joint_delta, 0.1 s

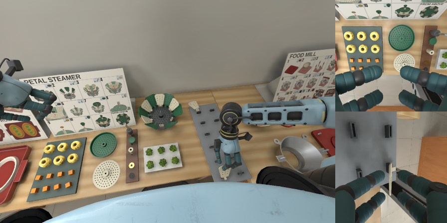R joints 85 71 -123 129 -86 81 53, 192 -261 87, -56 -2 -83, -83 -3 56, 17, tips 18 -16 131, 19 17 131, -19 17 131, -19 -17 131. L joints 100 82 -81 124 -78 105 -46, 368 322 322, 0 0 -100, 0 -100 0, 20, tips 19 18 109, 19 -18 109, -19 -18 109, -19 18 109. Torso joints 776. Base. Head -9 57. Camera 122 -10 643, 53 -8 -84, -15 -99 0

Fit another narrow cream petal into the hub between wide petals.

R489497493500486490506500t500500500i500500500m500500499r500500500 L500500500500500500500501t500500500i500500500m500500500r500500500 B500500500 E500500
